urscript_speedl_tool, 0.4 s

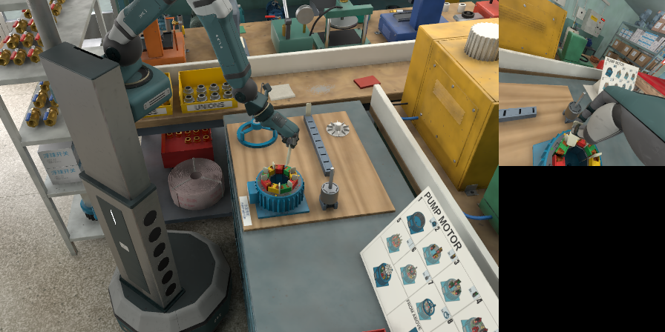R 95 899 1065, 18 97 18, 79 -3 -61, 0, tips 15 40 124, 17 54 126, 6 45 62. Base. Camera 1113, -2 68 73, 100 4 0

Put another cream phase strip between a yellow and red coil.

speedl(in_tool([-0.165, -0.012, -0.041, -0.08, 0.00, 0.31]), a=5)
rq_move(254)
set_thumb([0.000, 0.000, 0.000])
set_index([0.000, 0.000, 0.000])
set_middle([0.000, 0.000, 0.000])
set_base([0.000, 0.000, 0.000])
